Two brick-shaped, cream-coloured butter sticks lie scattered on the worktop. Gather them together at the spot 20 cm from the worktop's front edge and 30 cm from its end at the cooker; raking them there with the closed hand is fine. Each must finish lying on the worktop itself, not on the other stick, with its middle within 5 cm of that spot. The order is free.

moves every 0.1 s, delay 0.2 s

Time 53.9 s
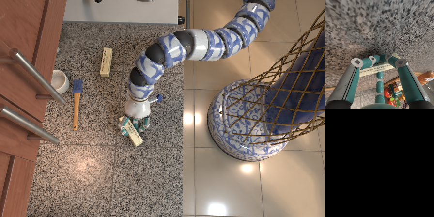C570 R476735316485589457510458410022t500491647i508504647m466520646e546687373

R501485501t500501498i498500500
R500475505500502500500t500502496
R499469513501506500500t500505495i495501499
R497469526501509500500t500508494i494503498
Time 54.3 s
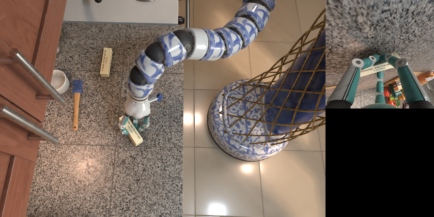C570 R476733316485589457510458410023t500489648i509503647m467520646e546686373

R495474539501512500500t500510495i493505498
R494485549501513499500e508502500
R492492555501514500500
R492498555501514500500
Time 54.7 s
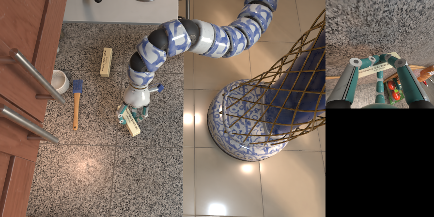C570 R475723325482589459502459409021t500491645i508503647m467520646e548681371

R493501553501513500500
R494506549501512500500
R495511543501511500500
R496517535501509500500
